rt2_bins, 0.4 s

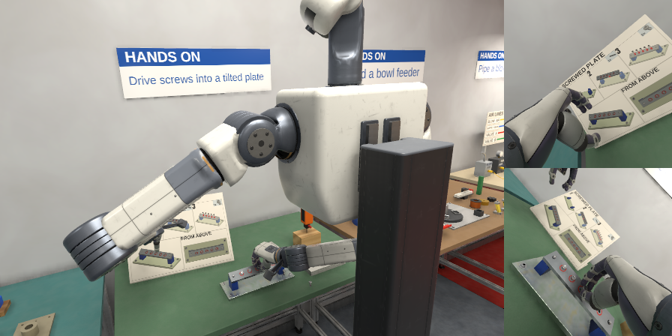R 395 67 80, 52 1 -85, 81 30 50, 4, tips 14 37 124, 23 56 125, 6 55 124, -10 40 63, -21 40 56. L 559 397 195, 42 -3 -91, -90 7 -42, 50, tips 15 -14 124, 23 -79 126, 6 -79 125, -10 -40 66, -21 -39 59. Base. Camera -455 463 701, 88 -40 -26, -43 -90 -5

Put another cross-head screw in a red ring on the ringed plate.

0 130 129 129 128 128 128 254 128 128 128 128 128 128 128 128 128 128 128 128 128 128 128 128 128 128 128 128 128 122 128 128 128 128 128 128 128 128 128 128 128 128 128 128 128 128 128 128
